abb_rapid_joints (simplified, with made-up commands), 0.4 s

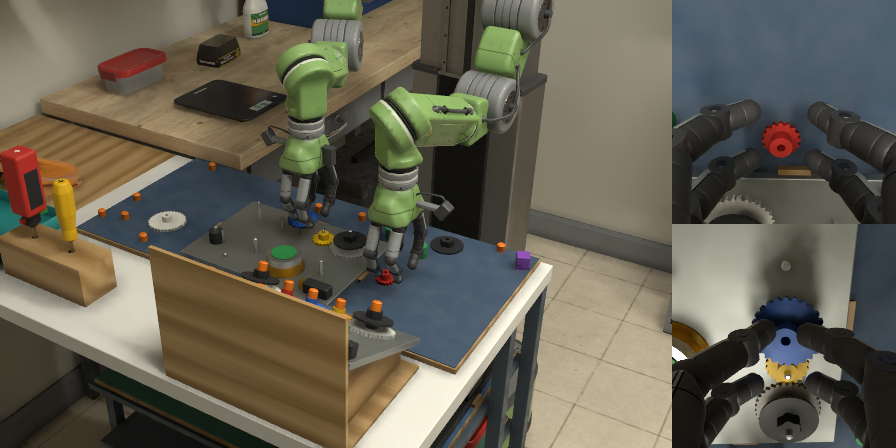R joints -29 14 30 63 129 136 -29, 505 39 72, 0 0 -100, -99 -12 0, 12, tips 21 -12 149, 18 16 148, -18 22 146, -18 -22 147. L joints 5 13 11 87 124 143 -54, 521 234 49, 0 0 -100, 99 11 0, 29, tips 18 22 146, 18 -23 146, -18 -23 146, -18 23 146. Torso joints 805. Base. Camera 1470 883 793, -67 -54 -50, -63 78 -1
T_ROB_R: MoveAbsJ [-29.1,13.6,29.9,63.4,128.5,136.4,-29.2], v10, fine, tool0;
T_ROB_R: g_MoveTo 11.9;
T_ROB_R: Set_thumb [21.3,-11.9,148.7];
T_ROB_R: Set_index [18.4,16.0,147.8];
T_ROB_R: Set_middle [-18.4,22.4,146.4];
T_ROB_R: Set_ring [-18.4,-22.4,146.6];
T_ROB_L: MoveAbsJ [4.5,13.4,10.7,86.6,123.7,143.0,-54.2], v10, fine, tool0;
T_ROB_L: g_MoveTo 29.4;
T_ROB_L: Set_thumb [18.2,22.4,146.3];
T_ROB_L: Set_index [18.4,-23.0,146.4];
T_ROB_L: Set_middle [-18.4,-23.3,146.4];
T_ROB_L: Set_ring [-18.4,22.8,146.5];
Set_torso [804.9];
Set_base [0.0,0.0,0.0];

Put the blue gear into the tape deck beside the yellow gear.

T_ROB_R: MoveAbsJ [-29.1,13.8,29.2,63.8,129.5,135.2,-28.3], v10, fine, tool0;
T_ROB_R: g_MoveTo 0.0;
T_ROB_R: Set_thumb [17.5,-6.7,144.7];
T_ROB_R: Set_index [18.4,11.0,147.8];
T_ROB_R: Set_middle [-18.4,22.7,146.5];
T_ROB_R: Set_ring [-18.4,-22.7,146.7];
T_ROB_L: MoveAbsJ [4.5,13.5,10.6,86.5,123.7,143.0,-54.2], v10, fine, tool0;
T_ROB_L: g_MoveTo 29.6;
T_ROB_L: Set_thumb [18.6,22.2,146.3];
T_ROB_L: Set_index [18.4,-22.9,146.4];
T_ROB_L: Set_middle [-18.4,-22.9,146.4];
